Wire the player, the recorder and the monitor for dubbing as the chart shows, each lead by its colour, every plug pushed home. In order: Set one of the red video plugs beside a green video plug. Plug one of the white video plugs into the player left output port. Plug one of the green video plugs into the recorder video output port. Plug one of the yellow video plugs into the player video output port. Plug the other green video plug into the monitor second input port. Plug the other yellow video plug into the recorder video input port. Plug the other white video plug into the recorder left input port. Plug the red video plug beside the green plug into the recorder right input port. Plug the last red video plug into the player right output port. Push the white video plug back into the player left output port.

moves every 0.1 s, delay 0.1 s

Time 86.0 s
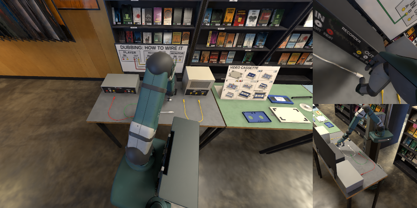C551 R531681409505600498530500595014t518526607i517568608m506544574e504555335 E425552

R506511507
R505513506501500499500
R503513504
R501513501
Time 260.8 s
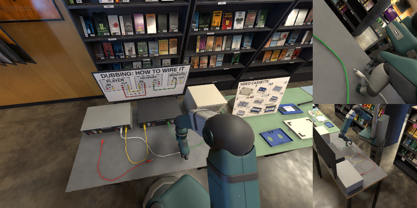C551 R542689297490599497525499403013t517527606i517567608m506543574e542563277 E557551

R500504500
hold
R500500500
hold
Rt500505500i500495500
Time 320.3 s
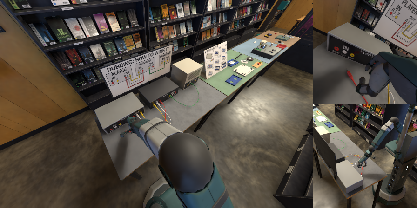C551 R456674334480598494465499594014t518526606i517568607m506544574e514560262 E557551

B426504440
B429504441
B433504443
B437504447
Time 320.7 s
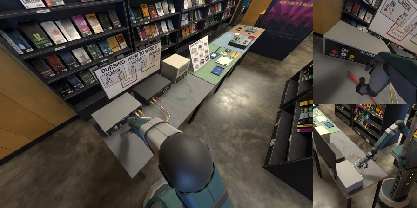C551 R456674334480598494465499594014t518526606i517568607m506544574e513560261 E557551

B441503452
R500500500 B446503457
B453502462
B459502466
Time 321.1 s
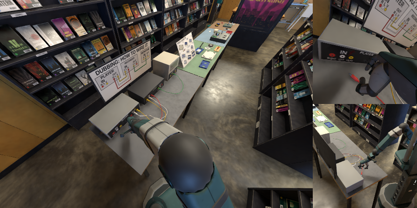C551 R456674334481598494465499594014t518526606i517568607m506544574e515559262 E557551

B465502472
R500500500 B472501478
B480501486
R500500500 B488501491
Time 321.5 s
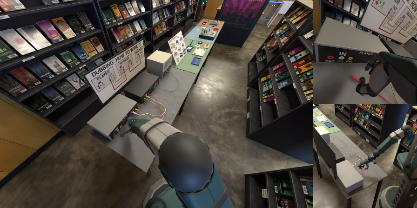C551 R456674334480598494465499594014t518526606i517568607m506544574e515560262 E557551

R500500500
hold
hold
hold
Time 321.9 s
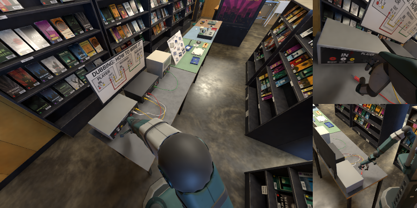C551 R455675333480598494465499594014t518526606i517568607m506544574e514560262 E557551

hold
hold
hold
hold
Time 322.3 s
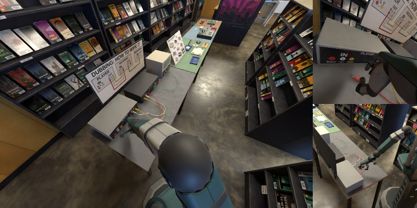C551 R455675333480598494465499594014t518526606i517568607m506544574e514560262 E557551

hold
R500502501 B500500500
R500505502
R499507503
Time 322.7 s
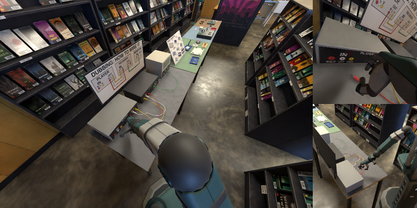C551 R455675334480598494465499594014t518526606i517568607m506544574e514560262 E557551

R499508503500499499500
R499510504
R499511504
R499512505500499499500
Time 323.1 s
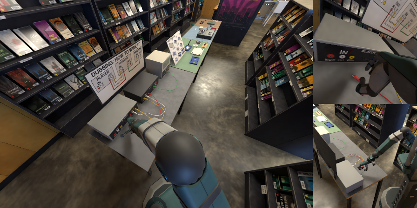C551 R455679335482598494464499593014t518526606i517568607m506544574e513562264 E557551

R499514504
R500515503
R500515502
R500513502
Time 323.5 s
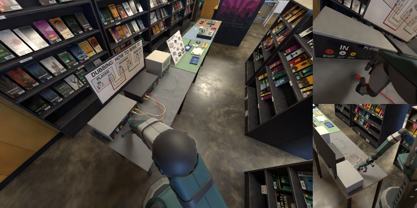C551 R455685337483598493463500593014t518526606i517568607m506544574e511566267 E557551

R501513501
R501511500
R501510500
R500508500
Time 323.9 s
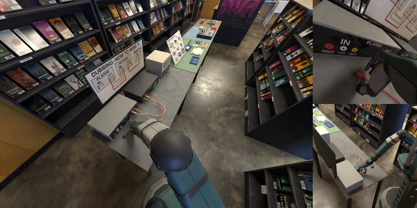C551 R455689337483598494463500593014t518526606i517568607m506544574e510570269 E557551

R500506500
hold
hold
R500500500
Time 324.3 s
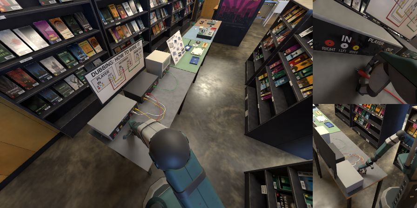C551 R455692337483598494463500593014t518526606i517568607m506544574e509572270 E557551

hold
Rt500505500i501495500
R501500500
R501501499
Ri500495500
Rt500501500i500495500
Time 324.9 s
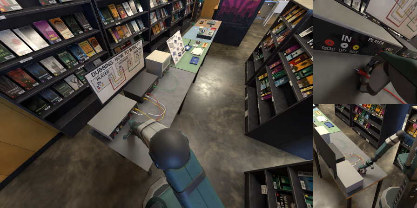C551 R455692337483598494463500593007t518531606i518563608m506544574e509572270 E557551

Rt500502500i500495500
Rt500503500i501495500
Rt500503500i501495500
Ri500499500
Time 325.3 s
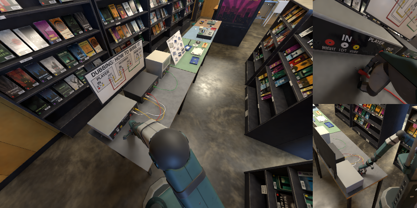C551 R455692337483598494463500593002t517533607i519557608m506544574e509572270 E557551

Rt500500499i500499499m500500499
Rt500502498i500497498m500500497
hold
Rt501504498i501496498m500500497
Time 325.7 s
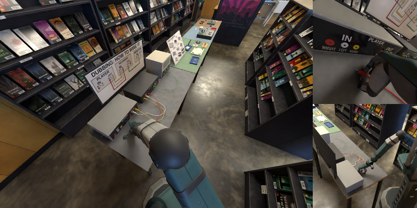C551 R455692337483598494463500593001t517534606i519556608m506544572e509572270 E557551

Rt501503499m500500497
Rm500500497
Rt500504498i500496498m500500497
R500496500i500495498m500500497
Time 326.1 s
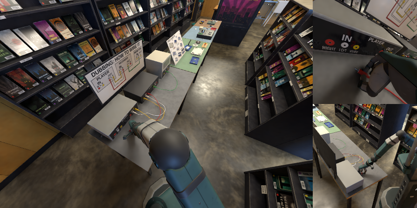C551 R455692337483598494463500593001t518534606i519556608m507544569e509572270 E557551

R500493500t500505498i501495498m500500497
R501491500m500500497
R501491500m500500497
R501490500
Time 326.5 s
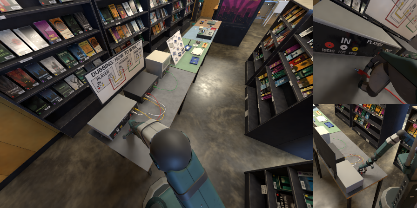C551 R455690337483598494463500593001t517534606i519556608m507544566e510570270 E557551

R500490500
R500491500m500501499
R500491500501500500500
R500491500
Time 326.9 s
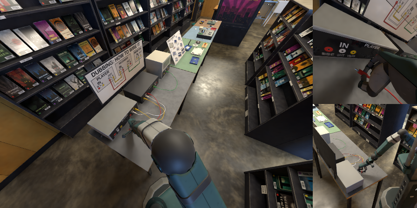C551 R455686337483598494463499593001t517534606i519556608m507544563e511568268 E557551

R500492500
R500495500
hold
hold
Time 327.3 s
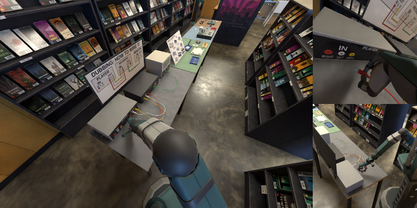C551 R455683337482598494463499593001t517534606i519556608m507545563e511566267 E557551

hold
B498500498
B492500493
B484500484
B475501476
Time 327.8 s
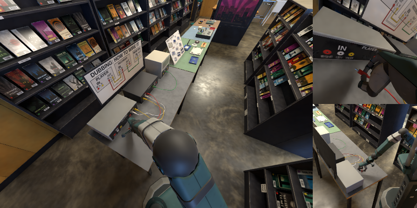C551 R455683337482598494463499593001t517534606i519556608m507545563e511566267 E557551

R500499500 B466501468
R501499500 B458501461
B451502454
B445503445
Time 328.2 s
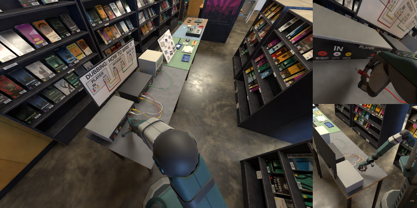C551 R455683337482598494463499593001t517534606i519556608m507545563e511566267 E557551

B439503440
R500500500 B434504436
R500500500 B430504431
B427505428
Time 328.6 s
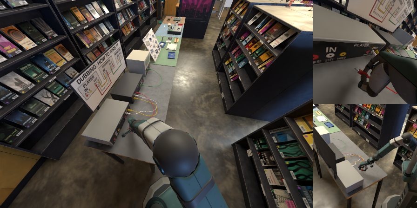C551 R455683337483598494463499593001t517534606i519556608m507545563e513566269 E557551

B426505427
B425505426
B426505427
B427505428
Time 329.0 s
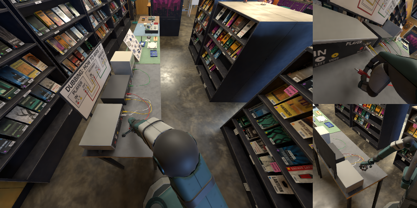C551 R455683337482598494463499593001t517534606i519556608m507545563e513566269 E557551

B430505431
B433504435
Rt502505498 B438504439
B444503444
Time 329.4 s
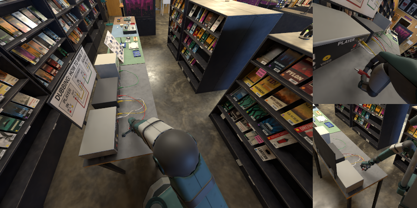C551 R455683337483598494463499593001t517534606i519556608m507545563e513566269 E557551

B451503451
B457502459
R500500500 B465502467
B473501475
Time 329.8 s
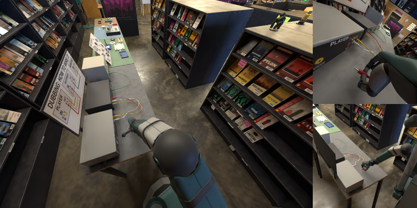C551 R455683337483598494463499593001t518534606i519556608m507545563e513566268 E557551

R500500500 B482501483
B491501492
hold
R500500500
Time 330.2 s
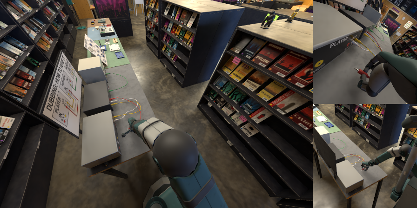C551 R455683337483598494463499593001t518534606i519556608m507545563e512566267 E557551

R500500500500500500500
hold
hold
hold
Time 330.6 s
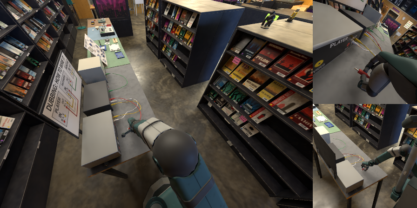C551 R455683337483598494463499593001t518534606i519556608m507545563e512566267 E557551

hold
hold
R498499502 B500500500
R495499504501500501500
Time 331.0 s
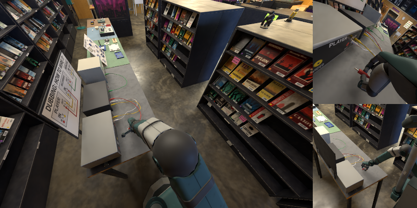C551 R455683337483598494463499593001t518534606i519556608m507545563e511566267 E557551

R493500505502500502500
R492500505
R490500507502500502500
R488500508502500503500
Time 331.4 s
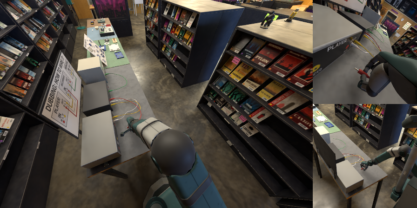C551 R452683339481598496463496593001t518534606i519556608m507545563e510568268 E557551

R487501508502500503500
R486501508502500503500
R485501508502500503500
R484501508502500503500
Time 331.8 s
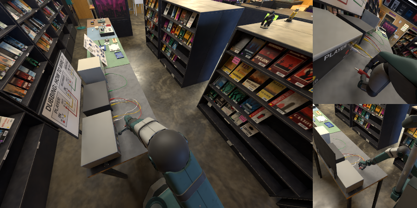C551 R446683343477597499464492593001t518534606i519556608m507545563e508571269 E557551

R483501508502500503500
R484500507502500503500
R486500506502500503500
R487500505
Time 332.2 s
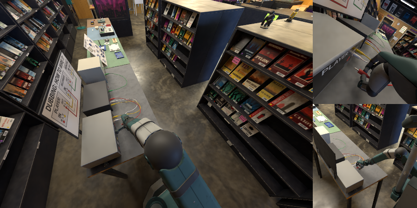C551 R440684346474596501464489593001t518534606i519556608m507545563e506575270 E557551

R488501504501500502500
R490501503501500502500
R491500502
R493500501
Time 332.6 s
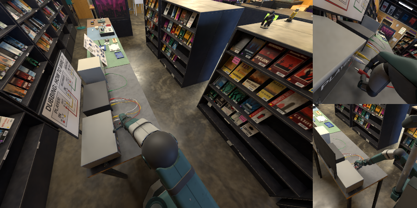C551 R435684348470596502464487592001t518534606i519556608m507545563e504578271 E557551

R495500500
hold
R500499500501500500500
hold
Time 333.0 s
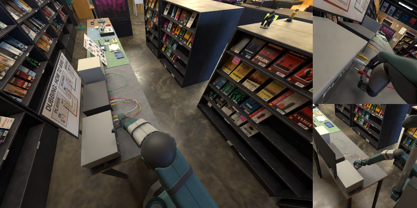C551 R433684348470595502464486592001t518534606i519556608m507545563e503579271 E557551

R501500500500500500500
R500500500
R499500500
R498500499
R497500498500499500500
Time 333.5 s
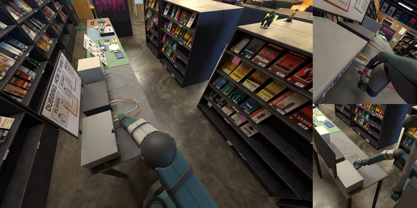C551 R433684348470595502463486592001t518534606i519556608m507545563e503579271 E557551

R496500498
R496500498
R496501498
hold
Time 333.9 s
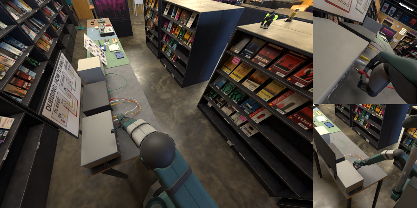C551 R431684348470595502463486592001t518534606i519556608m507545563e502579271 E557551

hold
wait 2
R499500501
hold
R499501500
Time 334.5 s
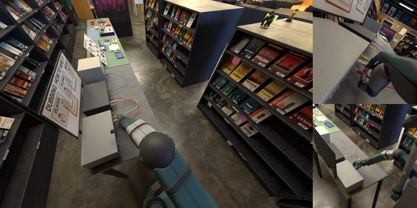C551 R431684348470595502463486592001t518534606i519556608m507545563e502580271 E557551

R498501500
R497501499
R497500499499499499500
R497500499
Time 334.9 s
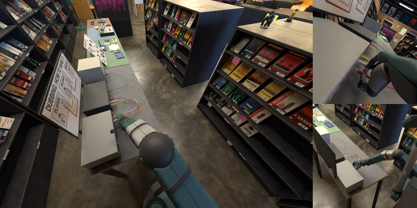C551 R430684348470595502463486592001t518534606i519555608m507545563e502580271 E557551

R497500499
hold
hold
R497501499501500501500
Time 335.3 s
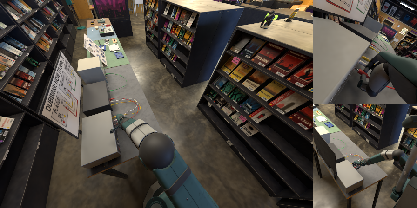C551 R430684347470596501462487592001t518534606i519555608m507545563e501580271 E557551

R497501499502500502500t500507497i501494497
R497500499502500502500t500508496
R497500499502500502500i501493496
R497500498503500502500
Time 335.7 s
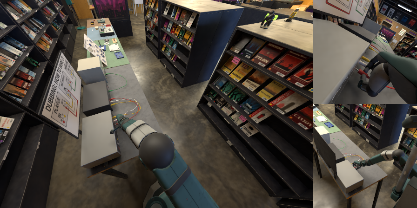C551 R430684347468595503463484592001t518534606i519555608m507545563e501580271 E557551

R496500498503500503500
R496500498504500504500
R497500498504500504500
R497501498504500505500
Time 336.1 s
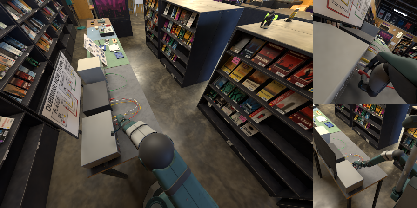C551 R429684347464593507464479591001t517535606i519555608m507545563e501580271 E557551

R497500498503501505500
R497500498503501505500
R496500498502501505500
R497500498501501504500
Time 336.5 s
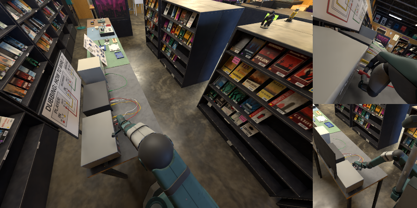C551 R428684347457589513467472590000t517535606i519556608m507545563e501580271 E557551

R497500498501500503500
R496500498501500502500
R496500498
R496500498500500501500
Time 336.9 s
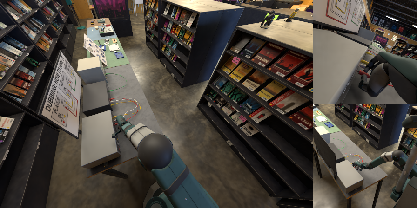C551 R427684346453587514470469590000t516535606i519556608m507545563e500581271 E557551

hold
R497501499
hold
Rt504507497
R498501499500500500500
hold
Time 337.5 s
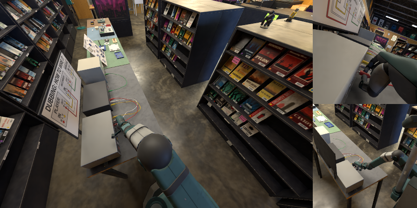C551 R426684346453587514470469590000t516535606i519556608m507545563e500581271 E557551

hold
Rt502505498i501494497
R499500500t501502499i501498499
R500500500t500499500i500501500
Rt500497500i500503500
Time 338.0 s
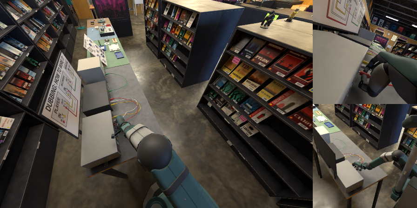C551 R426683346452587514470469590001t516535606i519556608m507545563e500581271 E557551

R501501501t500496501i499503500
hold
R502500502500501501500t500499500
R504500502501501502500t501501500i500502500m500499505
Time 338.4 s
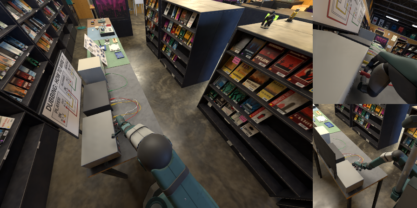C551 R427684346453587514470469590006t516531606i518560608m507545563e500581271 E557551

R506500503501502503500i500502500m500498507
R506500503500502503500m500499507
R505500502499502503500m500500505
R506500502499502502500
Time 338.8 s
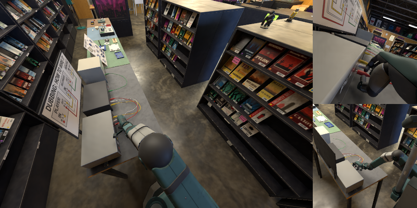C551 R428684347450585516473468591005t517532606i518561608m507543569e501581271 E557551

R506499502499502502500
R506499502499502502500
R505499502499502501500
R504500502
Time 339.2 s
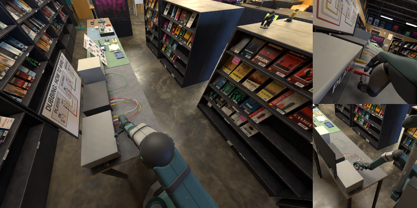C551 R431684348448584516478468592005t517532606i518562608m507543572e502581272 E557551

R503500501499501500500m500500501
Rm500500502
hold
hold
R499499499t500505500i500495500
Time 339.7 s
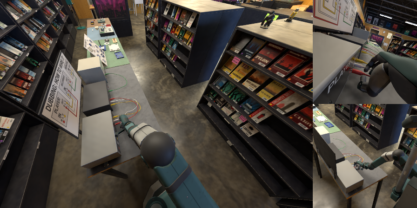C551 R432684349448584516479469593005t517532606i518562608m507543574e502581272 E557551

hold
R499499499i500495500
Ri501495500
Ri501495500
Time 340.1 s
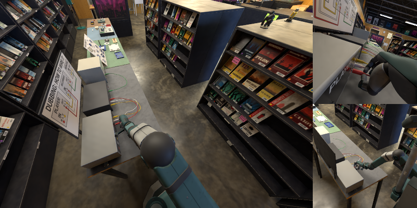C551 R431683348448584516478469593000t517536607i518557608m507543574e502581272 E557551

Rt501497500i500497500
Rt501500499i500497498
R500500500500500500500t502504498i501495497m500500497
Rt502507497i502494496
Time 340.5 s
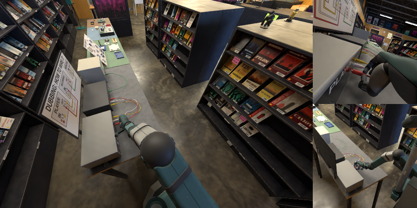C551 R431683348448584516478469593000t517535606i519553608m507543574e502580272 E557551

Rt502505498i501496498m500500497
Rt501506497i500495497m500500497
R498500500m500500497
R498500499t502507497i501494497m500500497
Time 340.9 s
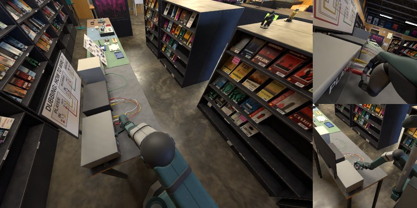C551 R431683348448584516478469593000t517536606i519553607m507543569e502581272 E557551

R497500499t502507497m500500497
Rm500500497
R496500499
R496500498m500500497
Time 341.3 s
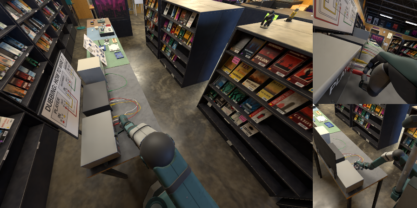C551 R431683348448584515478470593000t516536606i519553607m507544566e502581272 E557551

R496500498500499500500
R495500498
R495500499m500501499
hold
